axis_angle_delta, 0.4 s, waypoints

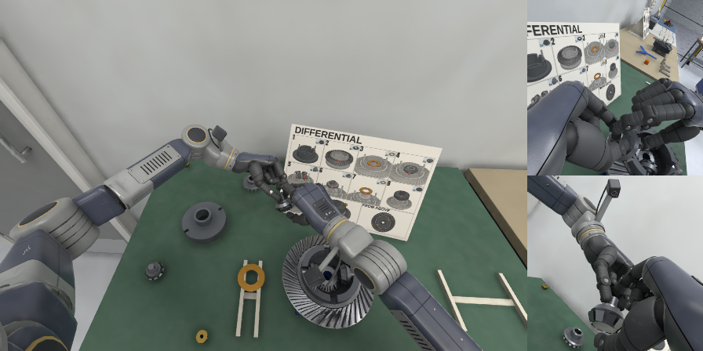R 456 -29 239, 56 46 -69, 57 40 72, 38, tips 15 11 124, 15 83 125, 6 43 74, -10 40 66, -21 39 59. L 474 -18 247, -66 -56 -50, -64 76 0, 2, tips 16 -34 123, 16 -57 125, 7 -45 63, -10 -42 56, -22 -42 51. Base. Camera 113 4 710, 67 4 -74, 5 -100 0

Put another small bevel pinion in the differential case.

right position: 0.2 0.1 -0.2; rotation: -0.11 -0.52 -0.84 0.1; gripper: 3.8; thumb: 0.0 0.0 0.0; index: 0.0 0.0 0.0; middle: 0.0 0.0 0.0; little: 0.1 0.0 0.0
left position: 0.0 0.0 0.1; rotation: -0.64 0.77 -0.05 0.1; gripper: 0.0; thumb: 0.6 -3.0 -1.4; index: 0.6 3.0 -1.6; middle: 0.0 0.0 0.0; ring: 0.0 0.0 0.0; little: 0.1 0.1 0.1
base: 0.0 0.0 0.0
